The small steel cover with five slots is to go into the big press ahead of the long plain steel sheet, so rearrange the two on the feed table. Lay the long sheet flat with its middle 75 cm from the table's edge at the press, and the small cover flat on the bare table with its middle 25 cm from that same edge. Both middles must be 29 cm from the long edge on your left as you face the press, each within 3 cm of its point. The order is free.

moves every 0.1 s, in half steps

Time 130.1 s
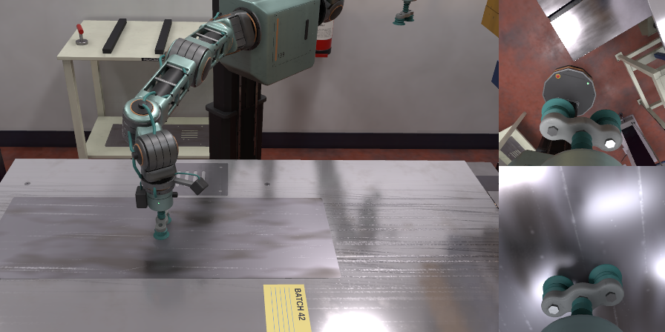C532 R462677476500600500504500400040e470616554 L609607611500600500432500427040e589552688

R488444523500500502500
R478444546502500504500
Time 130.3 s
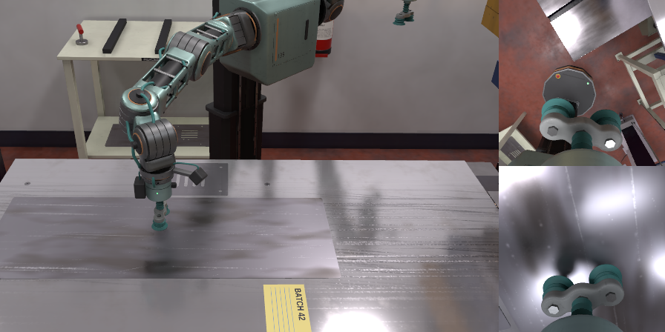C532 R461671478499600499504499400040e470611555 L609607611500600500432500427040e589552688

R471460566502498504500
R466480578502500502500e569428512
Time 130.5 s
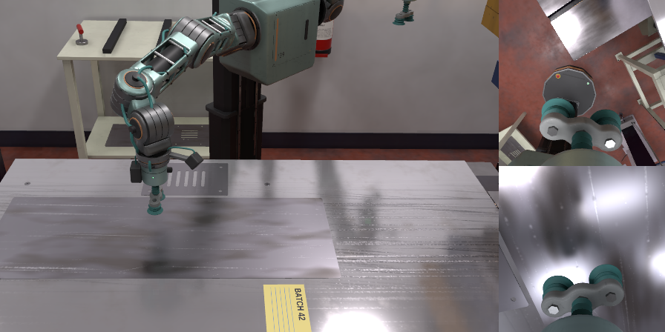C532 R459667483498600499504499400040e473603556 L609607611500600500432500427040e589552688

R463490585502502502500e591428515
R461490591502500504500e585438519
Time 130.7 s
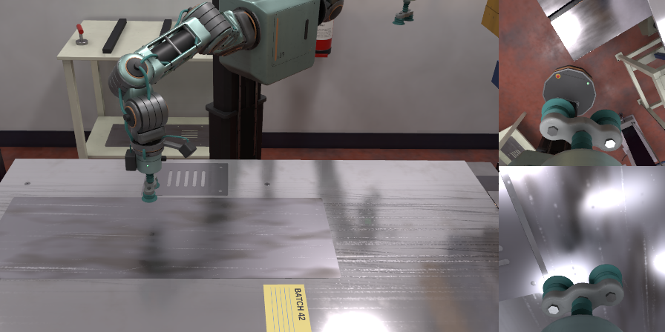C532 R454666494497600499504499400040e483595558 L609607611500600500432500427040e589552688

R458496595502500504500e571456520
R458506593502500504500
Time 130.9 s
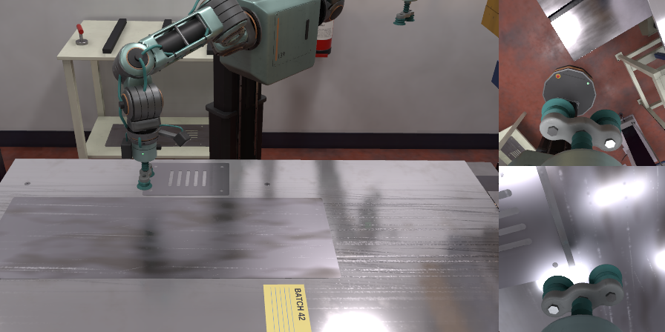C532 R450665501496600499504499400040e491590560 L609607611500600500432500427040e589552688

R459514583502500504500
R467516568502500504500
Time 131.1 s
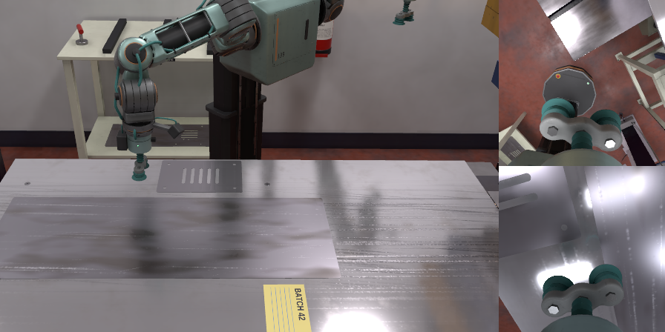C532 R446666511495600499504499400040e496590561 L609607611500600500432500427040e589552688

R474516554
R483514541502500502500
